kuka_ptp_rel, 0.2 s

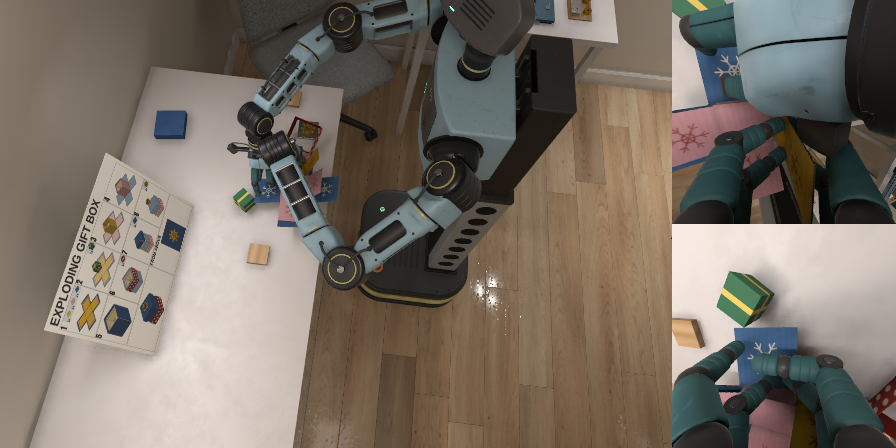R joints 81 -7 -108 48 107 -63 141, 506 101 862, -8 24 -97, 0 -97 -24, 15, tips 19 -49 131, 19 -18 103, -19 5 131, -19 -10 132. L joints 52 40 -59 107 -103 87 -32, 436 86 931, -5 -34 -94, 2 -94 34, 0, tips 19 6 129, 19 -6 129, -19 -3 130, -19 7 130. Torso joints 729. Base. Camera 270 706 2118, 2 -37 -93, -99 -12 2

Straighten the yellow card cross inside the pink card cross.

R: PTP_REL {A1 -0.23, A2 -0.05, A3 -0.01, A4 -0.32, A5 -0.06, A6 0.06, A7 -0.25}
R: SET_middle({middle_x 0.0, middle_y 1.8, middle_z -1.9})
L: SET_middle({middle_x 0.0, middle_y -0.4, middle_z 1.5})
